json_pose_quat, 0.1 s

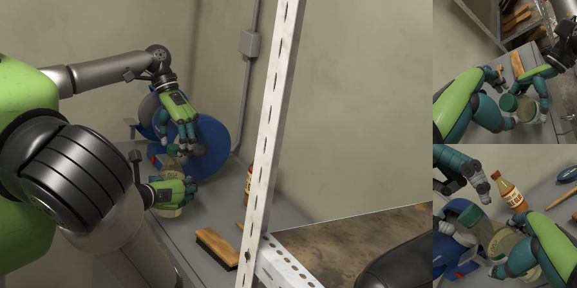R 649 126 94, 74 62 -25, 64 -77 0, 79, tips 15 0 125, 21 93 126, 4 94 125, -12 93 122, -28 97 106. L 644 124 192, 0 0 -100, 12 99 0, 54, tips 15 -12 124, 23 -81 125, 6 -82 125, -10 -40 66, -21 -39 60. Camera -344 -695 762, 75 53 -40, 61 -79 11
{"right": {"position": [0.649, 0.126, 0.094], "rotation": [0.208, -0.744, -0.272, -0.574], "gripper": 0.079, "thumb": [0.015, 0.000, 0.125], "index": [0.021, 0.093, 0.126], "middle": [0.004, 0.094, 0.125], "ring": [-0.012, 0.093, 0.122], "little": [-0.028, 0.097, 0.106]}, "left": {"position": [0.644, 0.124, 0.192], "rotation": [0.000, -0.061, -0.998, -0.001], "gripper": 0.054, "thumb": [0.015, -0.012, 0.124], "index": [0.023, -0.081, 0.125], "middle": [0.006, -0.082, 0.125], "ring": [-0.010, -0.040, 0.066], "little": [-0.021, -0.039, 0.060]}}

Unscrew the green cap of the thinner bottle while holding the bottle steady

{"right": {"rotation": [0.207, -0.745, -0.272, -0.573], "gripper": 0.071, "thumb": [0.015, 0.004, 0.125], "index": [0.021, 0.089, 0.125], "middle": [0.004, 0.089, 0.125], "ring": [-0.012, 0.088, 0.122], "little": [-0.028, 0.095, 0.107]}, "left": {"position": [0.645, 0.123, 0.191], "index": [0.023, -0.082, 0.125]}}
